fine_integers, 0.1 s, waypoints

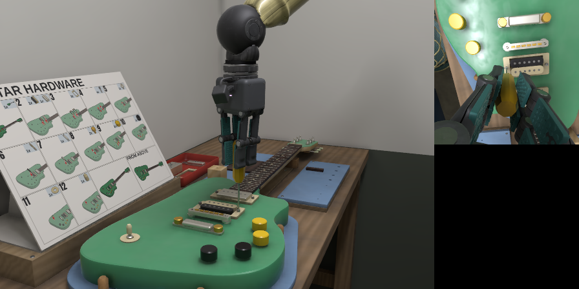R 683 -173 166, 1 0 -100, 88 -48 0, 20. Base. Camera 469 568 379, 32 -92 -24, -94 -33 0
68292,-17311,16579,27028,16010,104,1994,0,0,0

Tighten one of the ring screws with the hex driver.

68254,-17316,17180,24325,19918,7,0,2,1,-4
